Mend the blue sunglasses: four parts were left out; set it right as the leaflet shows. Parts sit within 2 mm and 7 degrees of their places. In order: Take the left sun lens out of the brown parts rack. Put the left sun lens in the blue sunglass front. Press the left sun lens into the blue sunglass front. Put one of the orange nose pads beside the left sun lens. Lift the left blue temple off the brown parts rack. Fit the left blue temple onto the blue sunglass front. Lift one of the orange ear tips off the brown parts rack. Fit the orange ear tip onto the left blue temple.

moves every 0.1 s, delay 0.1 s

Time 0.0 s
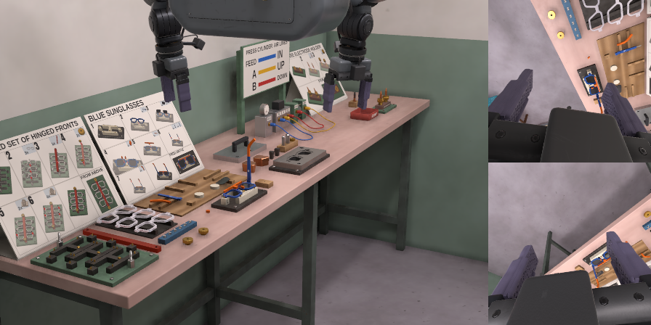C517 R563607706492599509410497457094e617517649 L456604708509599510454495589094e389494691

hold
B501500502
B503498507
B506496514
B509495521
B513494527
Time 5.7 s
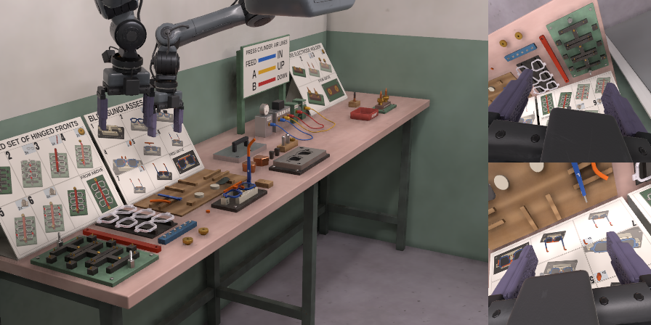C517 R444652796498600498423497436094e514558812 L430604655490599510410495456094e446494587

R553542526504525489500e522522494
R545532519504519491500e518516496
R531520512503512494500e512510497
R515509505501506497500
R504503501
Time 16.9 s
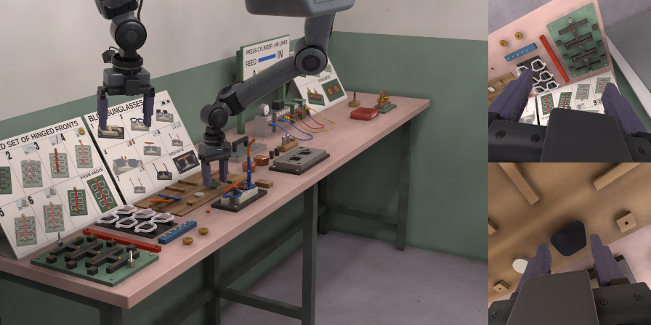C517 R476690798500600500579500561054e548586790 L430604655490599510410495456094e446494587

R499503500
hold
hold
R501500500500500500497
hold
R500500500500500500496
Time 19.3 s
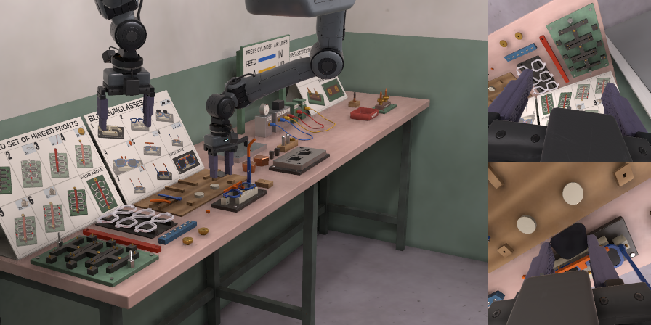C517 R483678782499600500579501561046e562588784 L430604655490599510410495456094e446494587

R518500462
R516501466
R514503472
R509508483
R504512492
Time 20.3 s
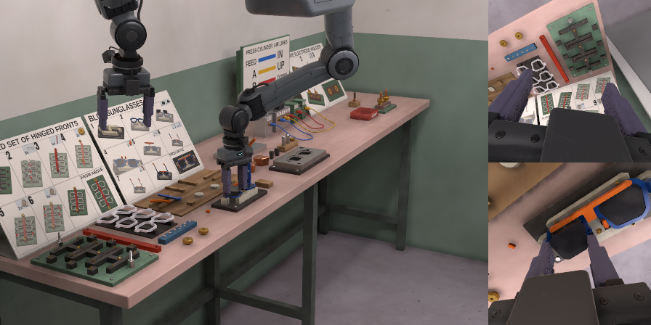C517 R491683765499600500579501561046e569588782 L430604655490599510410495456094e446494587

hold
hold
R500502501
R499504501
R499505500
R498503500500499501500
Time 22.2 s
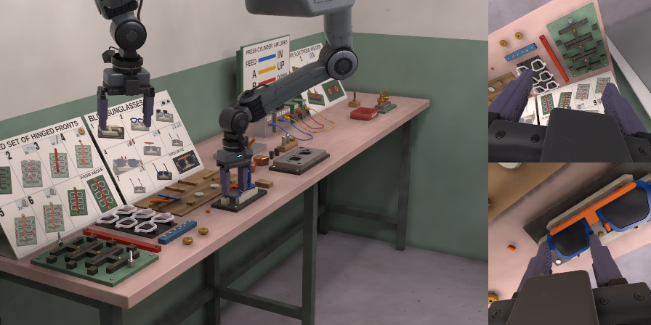C517 R491684765500600500579501562051e568588782 L431604655490599510410495456094e446494587

hold
R500500502500500500464
hold
R500500500500500500484
hold
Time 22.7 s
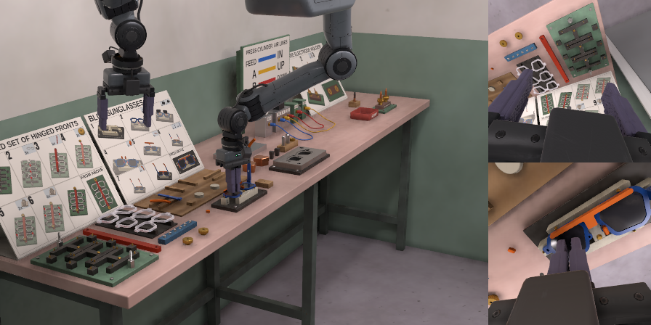C517 R490684766500600500579500562000e567588782 L430604655490599510410495456094e446494587

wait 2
R500501500
R500503500
R500504500
R500503500
hold
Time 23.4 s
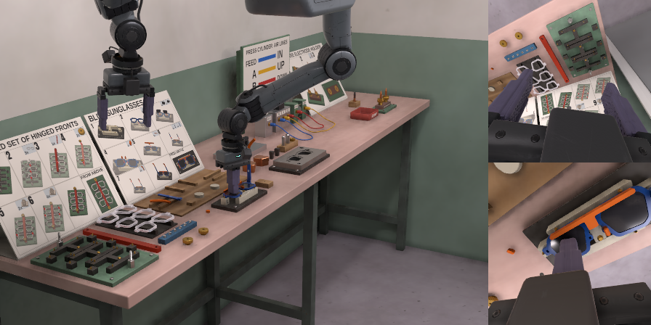C517 R490685766500600500579500562000e567588782 L430604655490599510410495456094e446494587

R499501501
hold
hold
R500501501
R500503501e497499504
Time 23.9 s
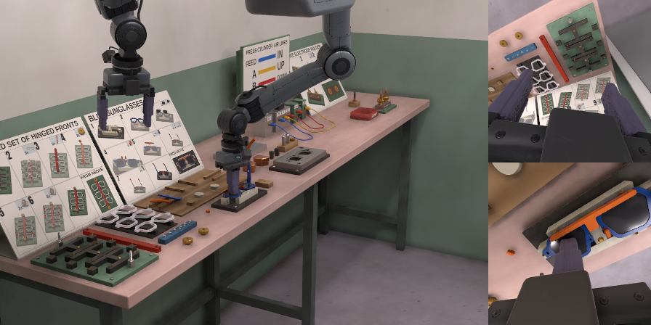C517 R490685766500600500579500562000e567588782 L430604655490599510410495456094e446494587

R500505501
R500506501
R500508501
R500509500
R500509501
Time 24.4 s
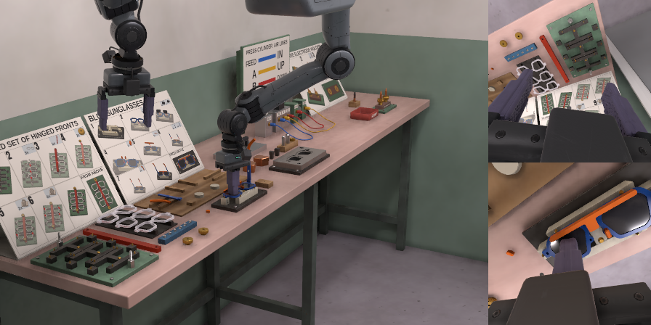C517 R490686766500600500579500562000e566588783 L431604655490599510410495456094e446494587

hold
hold
R500496501
R499483500500499501515
R496471496501493504500
R493468491502486508500
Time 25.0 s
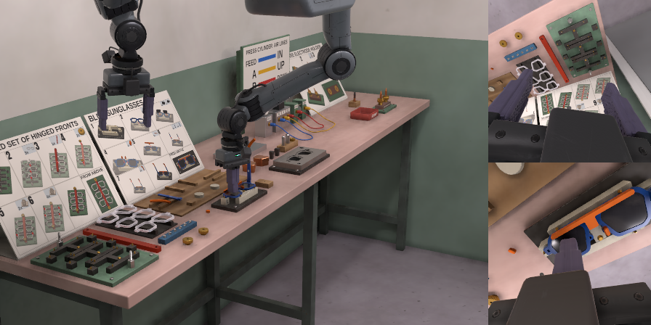C517 R490681766499600500577501563000e569588783 L430604655490599510410495456094e446494587

R489476485502480512500
R486487482503475514500
R485495480505473515500
R486501480506473516500
R487508480508474516500
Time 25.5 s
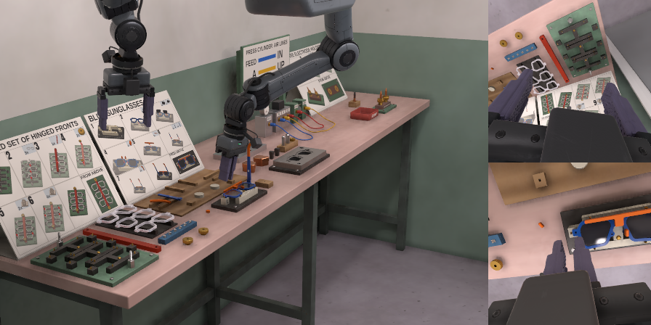C517 R484672758477597501547510588015e569583796 L430604655490599510410495456094e446494587

R487514481510475516500
R485519483509478514500
R485523486508482511500e475505493
R486521492505490507500
R489516497502496503500
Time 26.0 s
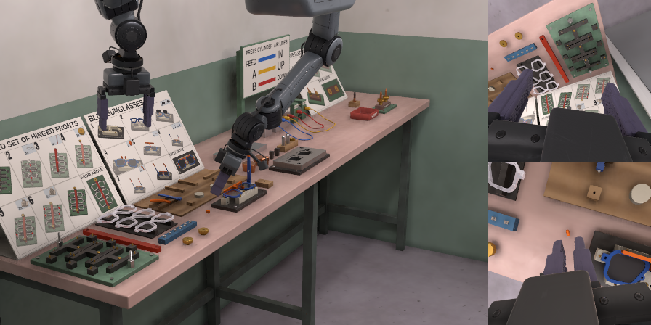C517 R476681748451587500502501600015e555582799 L430604655490599510410495456094e446494587

R494510499
R497506500
R499503499500500500500
hold
hold
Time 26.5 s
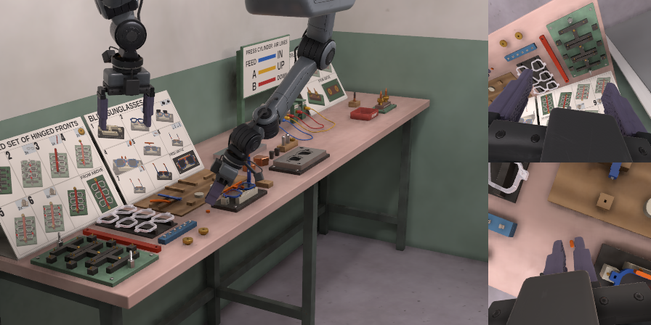C517 R473685748450587500500500600015e553583796 L430604655490599510410495456094e446494587

hold
R497505501
R495510502
R494511501
R495509500500500499500
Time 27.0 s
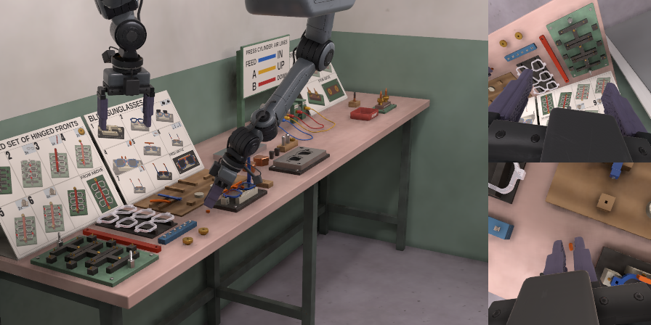C517 R471689748450587500500500600015e552584794 L430604655490599510410495456094e446494587

R496508500
R497506500
R498503500
hold
hold
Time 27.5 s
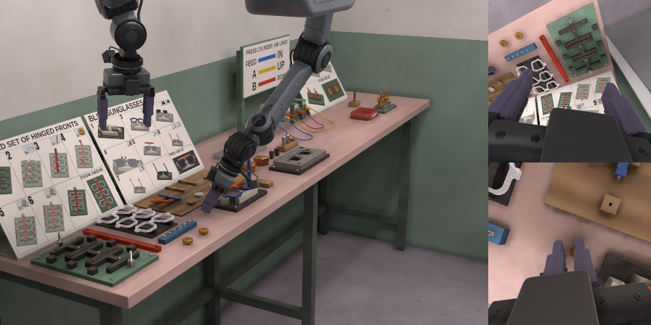C517 R470691748451587500500500600015e550585792 L430604655490599510410495456094e446494587

R500501501500500500485
hold
R500500500
hold
hold
hold
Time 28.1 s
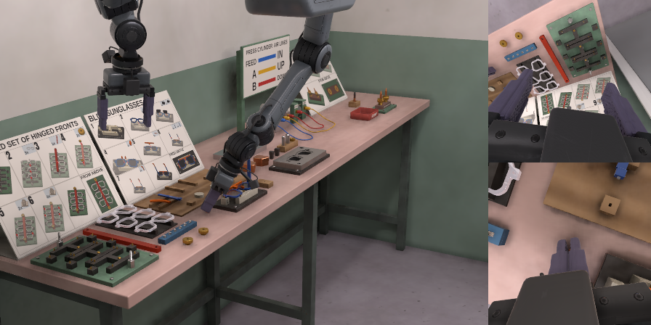C517 R470692748451587500500500600004e550585792 L430604655490599510410495456094e446494587

hold
hold
R506489500
R512478501500501500500
R518472505500503500500e517491521
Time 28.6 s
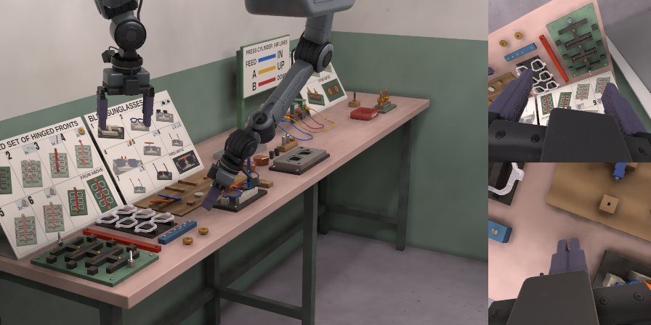C517 R472687749451587501500500600004e553584795 L430604655490599510410495456094e446494587

R519469510500506500500
R520470520500512500500
R522475529500518499500
R524483535500522500500
R524492538500523501500e521492510
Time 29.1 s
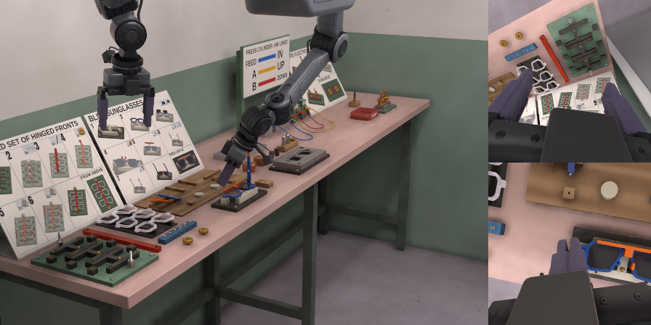C517 R484673761453588513526500597004e566578805 L430604655490599510410495456094e446494587

R523503534500521501500
R518511528501517501500
R512516517501510501500
R505516507501504501500
R501511502500502500500
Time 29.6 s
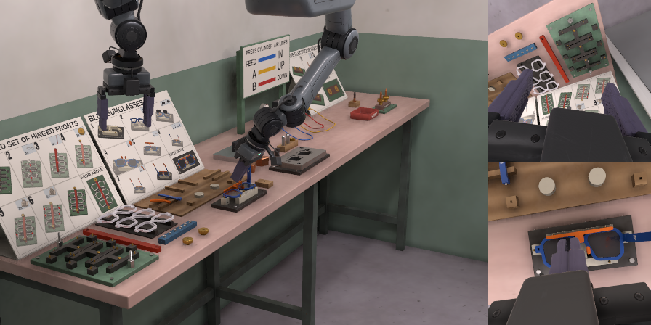C517 R492677773456587524549500587004e572578805 L430604655490599510410495456094e446494587

R500506500
R500503500
R500502500
hold
hold
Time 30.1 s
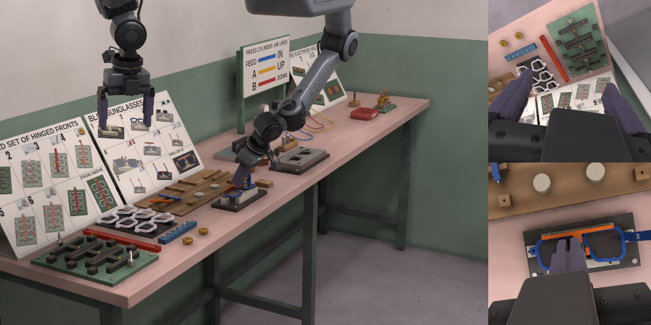C517 R492680773457587525550500586004e571579803 L430604655490599510410495456094e446494587

hold
R501502501
R501504501
R501504500
R500504500
R500503500
R500502500
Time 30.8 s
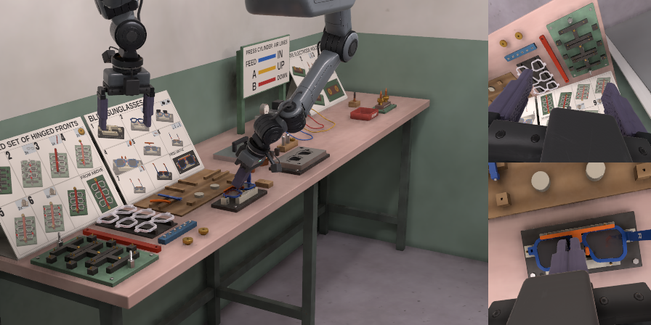C517 R493682773457587525550500587004e571579803 L430604655490599510410495456094e446494587

R500502500
R500503500
R500503500
R500503500
R500505500
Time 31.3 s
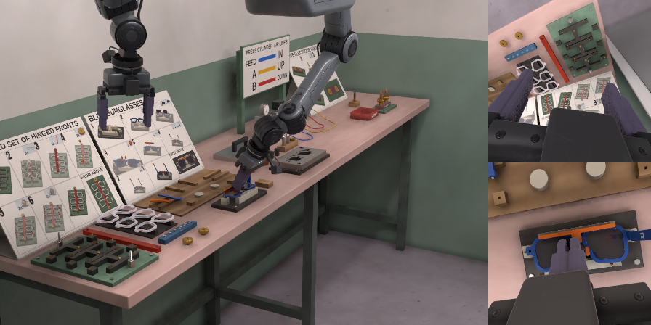C517 R493683773457587525550500586004e571580802 L430604655490599510410495456094e446494587

R500506500
R500506500
hold
hold
R500503500
R500501500500499500510
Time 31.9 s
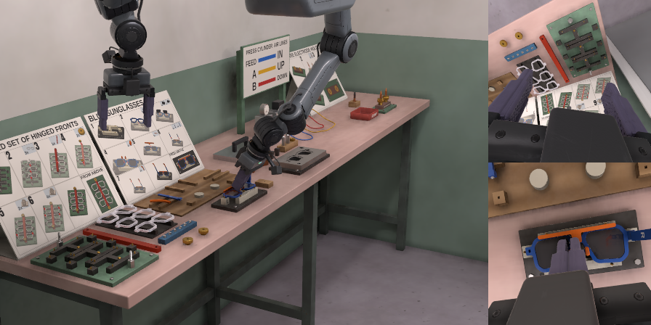C517 R493683773457587525550500586004e571580802 L430604655490599510410495456094e446494587

R500500500500499500508
hold
hold
hold
hold
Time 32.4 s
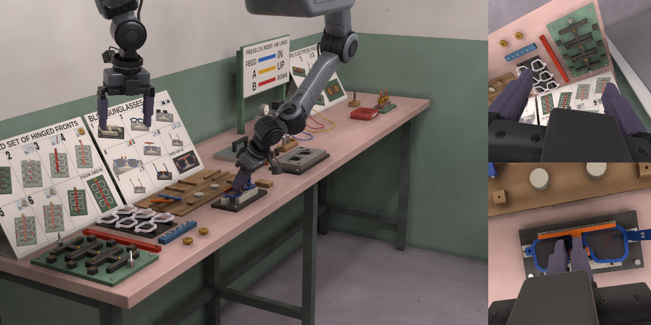C517 R493683773457587525550500587012e571580802 L430604655490599510410495456094e446494587

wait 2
R504492498e501496506 L500503506503490498460
R508484496500500500511 L500507512506480497460
R511478495 L500510516508473496460
R508477492 L500511518509469494500
R492483492 L500512520510467493460
